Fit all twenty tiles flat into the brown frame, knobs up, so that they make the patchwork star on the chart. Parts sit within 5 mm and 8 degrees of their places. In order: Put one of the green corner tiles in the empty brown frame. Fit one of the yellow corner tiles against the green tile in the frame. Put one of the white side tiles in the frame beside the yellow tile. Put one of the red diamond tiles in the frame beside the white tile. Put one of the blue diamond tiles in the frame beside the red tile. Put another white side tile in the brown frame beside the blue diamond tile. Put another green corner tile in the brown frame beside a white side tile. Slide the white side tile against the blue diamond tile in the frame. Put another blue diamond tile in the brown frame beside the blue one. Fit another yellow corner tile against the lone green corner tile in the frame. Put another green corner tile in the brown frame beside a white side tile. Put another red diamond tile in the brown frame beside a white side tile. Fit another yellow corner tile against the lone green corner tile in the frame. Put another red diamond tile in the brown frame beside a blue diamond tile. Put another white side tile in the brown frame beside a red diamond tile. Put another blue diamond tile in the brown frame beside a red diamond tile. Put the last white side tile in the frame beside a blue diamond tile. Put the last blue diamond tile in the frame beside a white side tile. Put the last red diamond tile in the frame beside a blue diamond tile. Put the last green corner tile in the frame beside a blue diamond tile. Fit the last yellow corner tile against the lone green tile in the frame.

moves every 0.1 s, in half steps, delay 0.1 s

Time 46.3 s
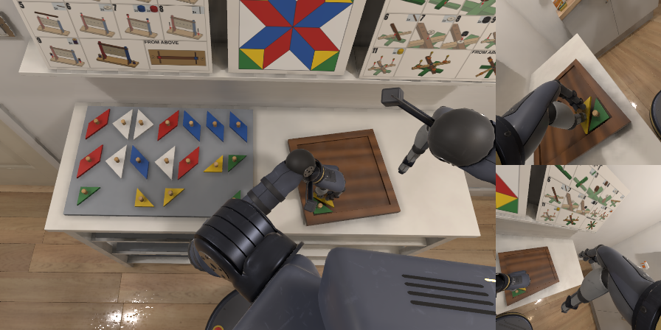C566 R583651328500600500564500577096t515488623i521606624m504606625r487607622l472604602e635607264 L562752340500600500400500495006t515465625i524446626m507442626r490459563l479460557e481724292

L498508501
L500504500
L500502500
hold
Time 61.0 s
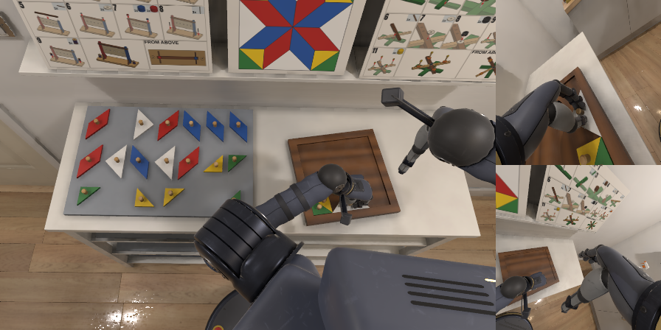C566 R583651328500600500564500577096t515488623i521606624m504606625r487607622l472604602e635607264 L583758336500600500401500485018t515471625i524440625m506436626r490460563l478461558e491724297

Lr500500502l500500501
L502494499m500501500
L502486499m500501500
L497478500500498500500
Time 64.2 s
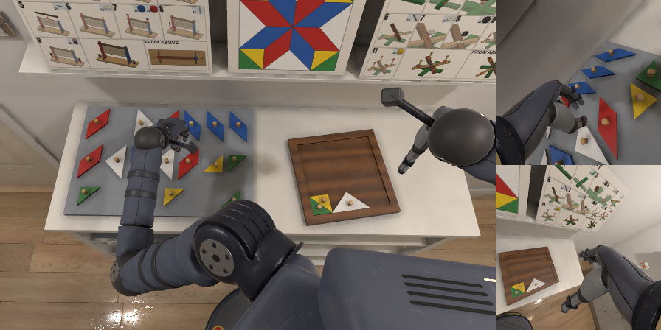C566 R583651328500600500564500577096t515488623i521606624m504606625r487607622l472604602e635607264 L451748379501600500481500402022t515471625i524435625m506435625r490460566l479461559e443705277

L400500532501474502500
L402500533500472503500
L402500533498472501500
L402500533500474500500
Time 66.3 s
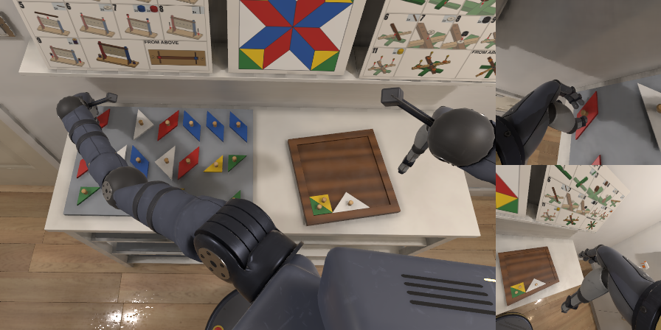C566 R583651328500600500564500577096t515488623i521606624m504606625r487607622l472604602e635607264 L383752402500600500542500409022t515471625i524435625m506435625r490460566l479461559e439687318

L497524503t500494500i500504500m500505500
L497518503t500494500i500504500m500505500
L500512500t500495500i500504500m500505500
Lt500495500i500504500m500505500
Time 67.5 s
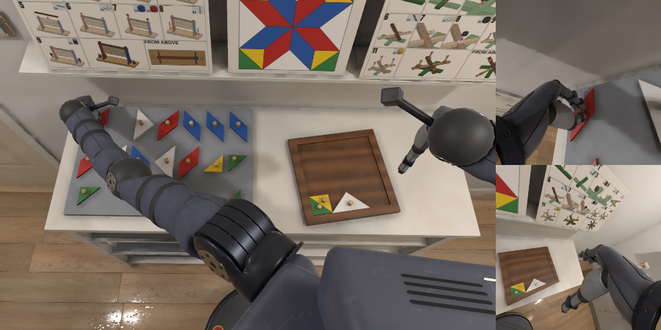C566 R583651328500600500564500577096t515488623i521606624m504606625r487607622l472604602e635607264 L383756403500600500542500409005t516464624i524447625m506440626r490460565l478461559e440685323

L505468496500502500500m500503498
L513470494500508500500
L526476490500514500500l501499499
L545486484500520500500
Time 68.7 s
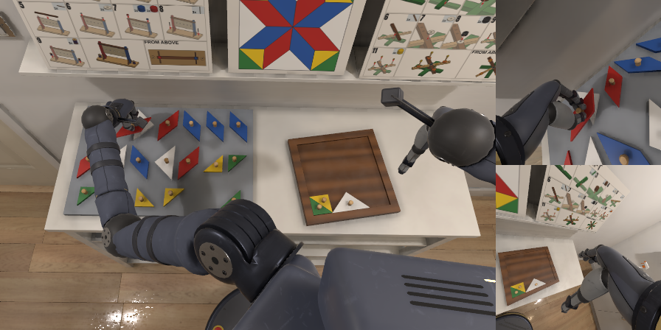C566 R583651328500600500564500577096t515488623i521606624m504606625r487607622l472604602e635607264 L418747393499600500489500401005t516463624i524446625m507440625r490460563l479460556e438698295

L588500476499538498500
L588498476499538498500
L586498477499538498500
L584498477500538500500
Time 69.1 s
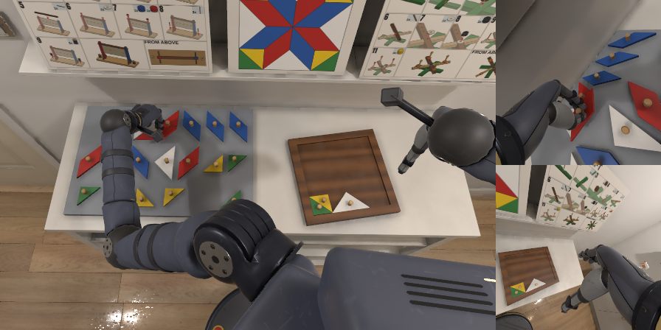C566 R583651328500600500564500577096t515488623i521606624m504606625r487607622l472604602e635607264 L437747388499600500461500408005t516463624i524446625m507440625r490460563l479460556e439701289

L581500477500538497500
L584502477500538497500
L586500477500538500500
L585500476500538500500
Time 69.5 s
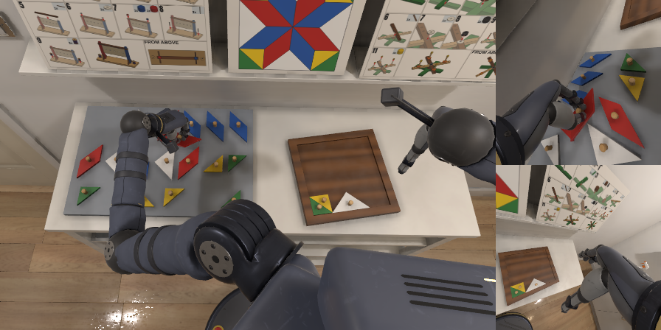C566 R583651328500600500564500577096t515488623i521606624m504606625r487607622l472604602e635607264 L455747382500600500436500423005t516463624i524446625m507440625r490460563l479460556e440702287

L583502473499538498500
L584502474499538498500
L584502477499536498500
L585502476500536497500
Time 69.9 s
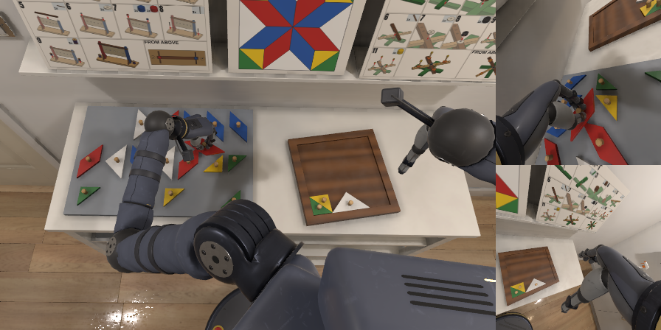C566 R583651328500600500564500577096t515488623i521606624m504606625r487607622l472604602e635607264 L474748377499600500417499445005t516463624i524446625m507440625r490460563l479460556e441702288

L587500474502538499500
L588500476500538500500
L585500478499536498500
L583498480499536498500
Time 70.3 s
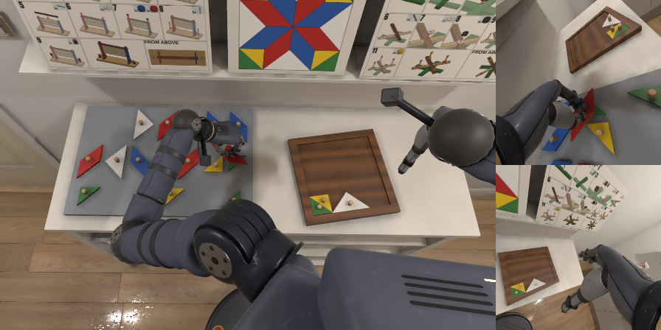C566 R583651328500600500564500577096t515488623i521606624m504606625r487607622l472604602e635607264 L494748371499600500404500471005t516463624i524446625m507440625r490460563l479460556e442703293

L582496478500538500500
L582496478500538500500
L583498480500536497500
L585500478499536498500
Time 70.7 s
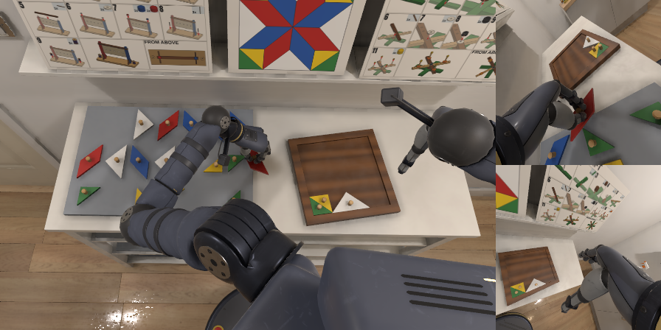C566 R583651328500600500564500577096t515488623i521606624m504606625r487607622l472604602e635607264 L512748366499600500400499500005t516463624i524446625m507440625r490460563l479460556e445703302

L585498476500536500500e542514545
L582498475500536500500
L582500475499538498500
L582500475500538497500
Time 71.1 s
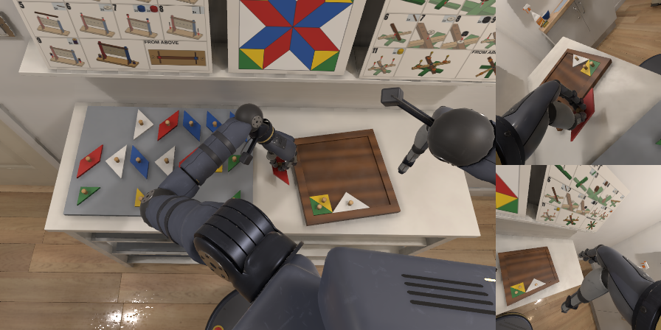C566 R583651328500600500564500577096t515488623i521606624m504606625r487607622l472604602e635607264 L531748361499600500404499528005t516463624i524446625m507440625r490460563l479460556e454706313

L585498476500536497500
L586498477500536500500
L586498477500536500500
L585498478499536498500
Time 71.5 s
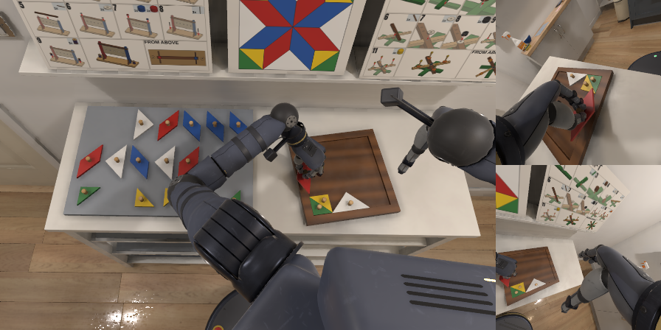C566 R583651328500600500564500577096t515488623i521606624m504606625r487607622l472604602e635607264 L550748356499600500416499554005t516463624i524446625m507440625r490460563l479460556e468708323

L582500481499536498500
L576500481500534500500
L568498480502530499500
L554502482502524499500
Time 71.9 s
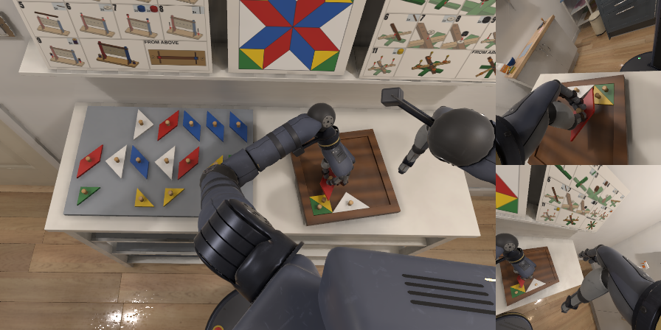C566 R584651328500600500564500577096t515488623i521606624m504606625r487607622l472604602e635607264 L568748351499600500434500575005t516463624i524446625m507440625r490460563l479460556e487709330

L539508487500518500500
L523512493500512500500
L512514495
L503518497
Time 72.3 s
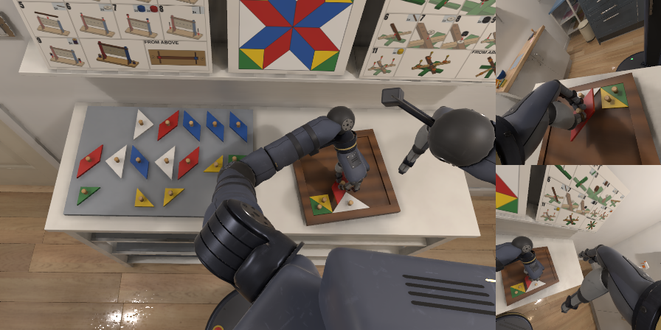C566 R584651328500600500564500577096t515488623i521606624m504606625r487607622l472604602e635607264 L575749349500600500443500582005t516463624i524446625m507440625r490460563l479460556e497708332

L499522498
L499518498
L499514498
L500508500
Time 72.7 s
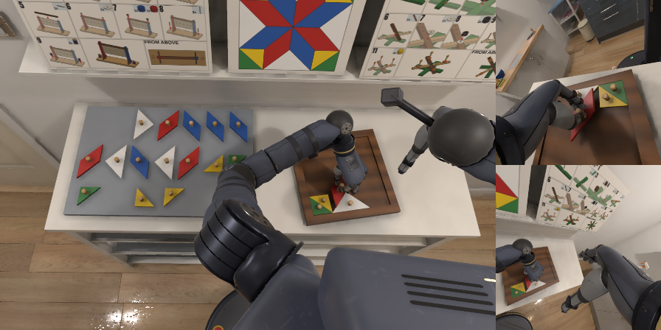C566 R583651328500600500564500577096t515488623i521606624m504606625r487607622l472604602e635607264 L575754349500600500443500582005t516463624i524446625m507440625r490460563l479460556e498709331

hold
L500500500
hold
L500500500500502500500
hold
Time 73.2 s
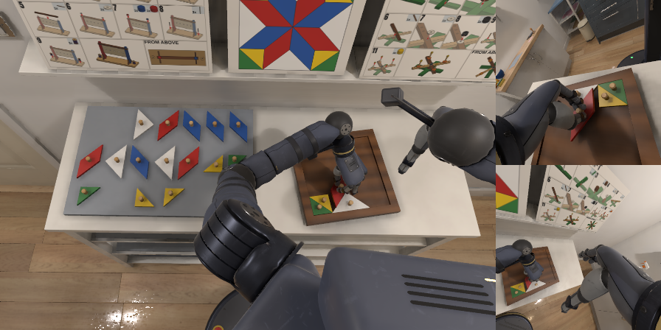C566 R583651328500600500564500577096t515488623i521606624m504606625r487607622l472604602e635607264 L575755349500600500443500582005t516463624i524446625m507440625r490460563l479460556e498709331

hold
hold
L496502498500504500500
L493504498500508500500
L493506501
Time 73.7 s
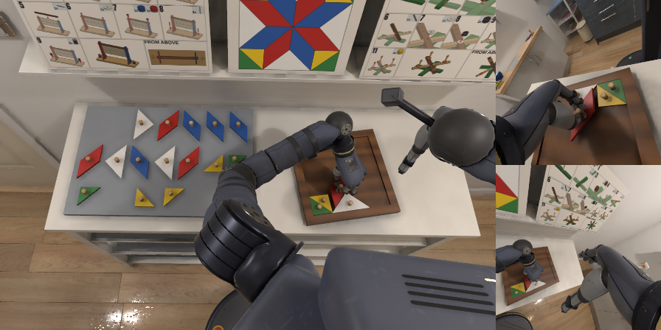C566 R583651328500600500564500577096t515488623i521606624m504606625r487607622l472604602e635607264 L575755349500600500446500584005t516463624i524446625m507440625r490460563l479460556e498709331

L496508501
L500510500
L502508499
L499506493
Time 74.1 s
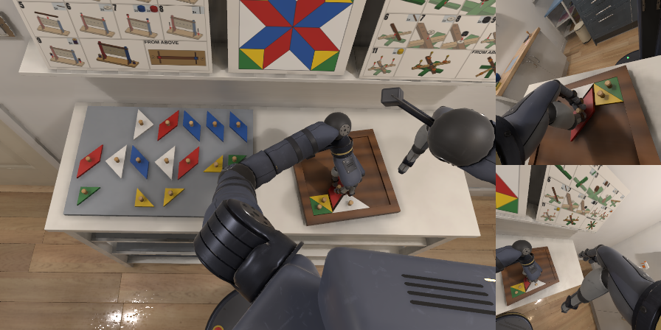C566 R583651328500600500564500577096t515488623i521606624m504606625r487607622l472604602e635607264 L574757349500600500447500585005t516463624i524446625m507440625r490460563l479460556e498709331

L495504486e495510488
L495500483500502500500
L495500483t499498500m500502500
Lt500499500m500501500
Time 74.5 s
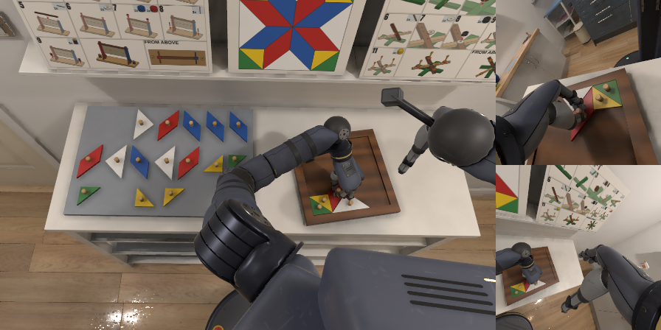C566 R583651328500600500564500577096t515488623i521606624m504606625r487607622l472604602e635607264 L573758346500600500448500585005t516463624i524446625m507440625r490460563l479460556e497711329

L500502500t500501500i500499500m500499500
Lt500502500i500497500m500498500
Lt500504500i500496500m500497500
Lt500505500i500495500m500496500
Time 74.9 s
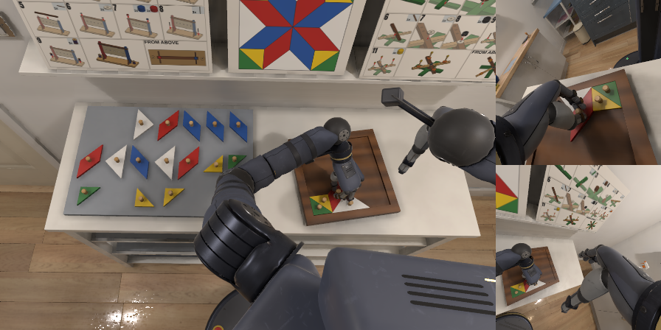C566 R584651328500600500564500577096t515488623i521606624m504606625r487607622l472604602e635607264 L573758345500600500448500585009t515465625i524445625m507438626r490460563l479460556e497711329

Lt500506500i500491500m500495500r500500501l500500501
Lm500498500r500500502l500500502
hold
L500498500r500500502
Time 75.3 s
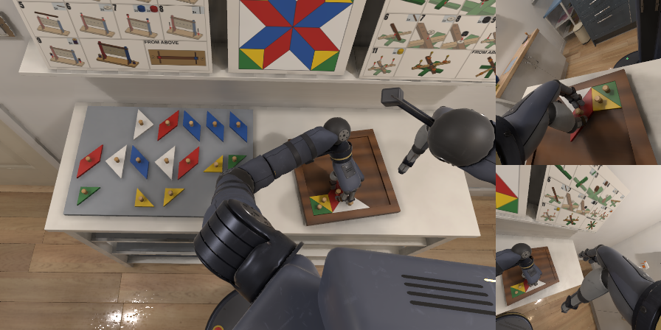C566 R583651328500600500564500577096t515488623i521606624m504606625r487607622l472604602e635607264 L573758345500600500448500585021t515471625i524436625m507434626r490460564l479460558e497711329

L500492500l500501501
L500486500
L499478498
L494472500500496500500
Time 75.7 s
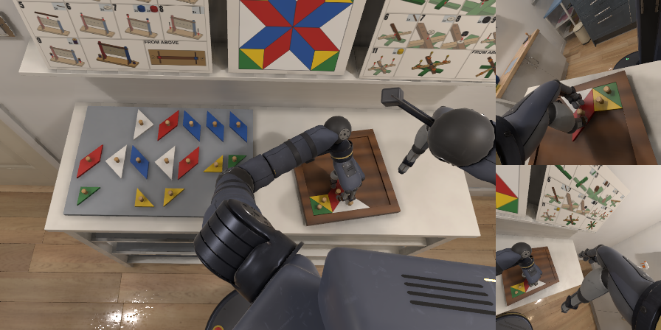C566 R583651328500600500564500577096t515488623i521606624m504606625r487607622l472604602e635607264 L573756345500600500448500585022t515472625i524435625m507435626r490460566l479461559e496711329

L487472506500490500500
L478476511500484500500
L468478518500478500500
L459480523500472500500
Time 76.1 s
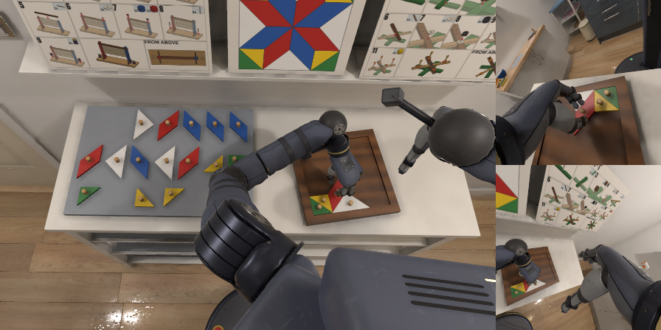C566 R584651328500600500564500577096t515488623i521606624m504606625r487607622l472604602e635607264 L571750347500600500442500581022t515472625i524435625m507435626r490460566l479461559e492710330

L450488525500466500500
L443496526500464500500
L442500525500464500500
L445500525500464500500
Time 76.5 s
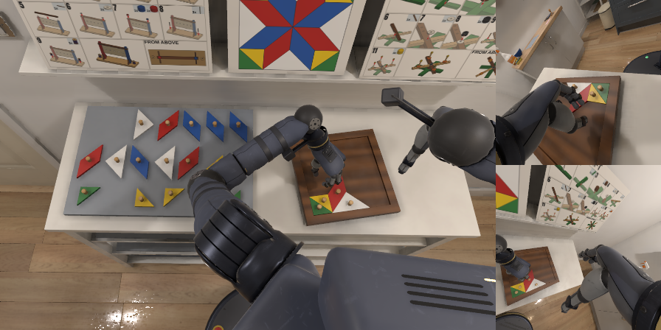C566 R583651328500600500564500577096t515488623i521606624m504606625r487607622l472604602e635607264 L558748353500600500421500562022t515472625i524435625m507435626r490460566l479461559e480710327

L446500526500464500500
L446500529500464500500e452498470
L444500528500462500500
L445502525500462500500
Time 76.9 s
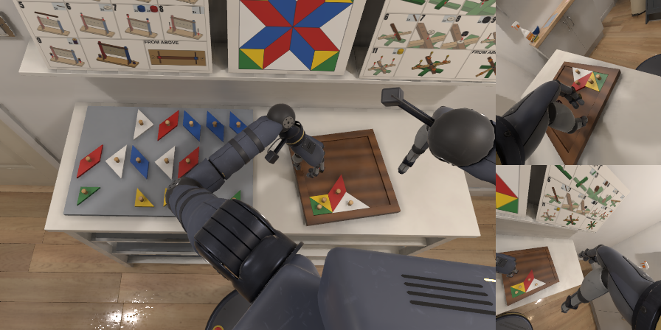C566 R583651328500600500564500577096t515488623i521606624m504606625r487607622l472604602e635607264 L546748359500600500407500537022t515472625i524435625m507435626r490460566l479461559e467709321

L446502526500464500500
L446502529500464500500
L446500529500464500500
L447498528500464503500
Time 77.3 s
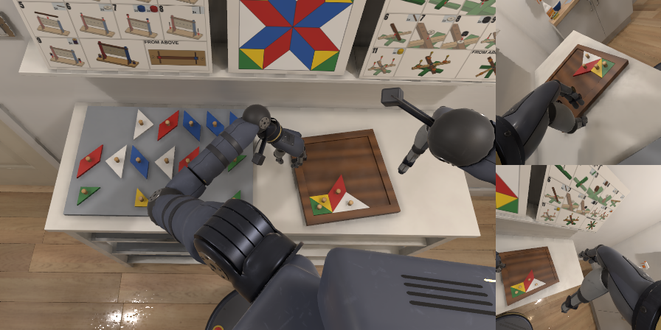C566 R583651328500600500564500577096t515488623i521606624m504606625r487607622l472604602e635607264 L534748365501600500400501509022t515472625i524435625m507435626r490460566l479461559e458707314

L446498526500464503500e478500466
L445498525500464500500
L445500525500464500500
L446500526501462502500
